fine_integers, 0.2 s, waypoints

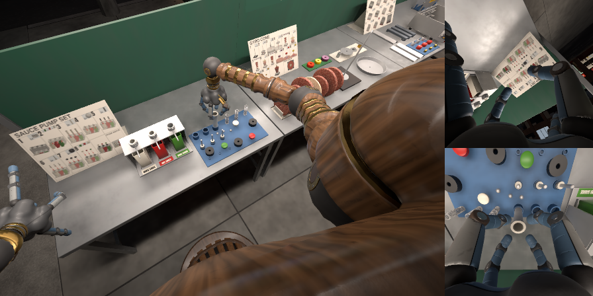R 750 -341 965, 0 0 -100, 68 73 0, 53, tips 0 -36 179, 36 0 179, 0 36 179, -36 0 179. L 570 439 1082, 75 2 -66, -3 100 0, 57, tips 0 39 179, 146 0 158, 0 -38 179, -145 0 158. Base. Camera 96 -31 1773, 45 -25 -86, -48 -88 0
75029,-34057,96541,-11456,-29249,-41,5260,0,-3582,17875,3635,11,17896,33,3638,17868,-3634,-25,17874,56982,43917,108181,-317,22900,121,5721,0,3858,17850,14591,0,15771,-45,-3823,17881,-14521,1,15836,0,0,0

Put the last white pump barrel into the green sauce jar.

75014,-34039,94065,-11507,-29251,-69,4366,0,-3140,17876,3171,10,17895,33,3174,17871,-3174,-26,17874,57016,43949,108166,-320,22900,116,5769,0,3878,17859,14590,0,15790,-44,-3855,17892,-14649,1,15788,4,6,2
